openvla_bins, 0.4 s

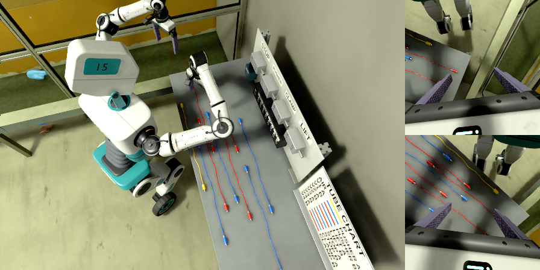R -6 -200 1334, 3 44 90, -72 -61 33, 128. L -187 -480 1407, 3 44 90, -72 -61 33, 128. Base. Camera 2109, -3 -44 -90

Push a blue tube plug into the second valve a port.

128 128 128 128 128 128 255 128 128 128 128 128 128 255 152 125 82
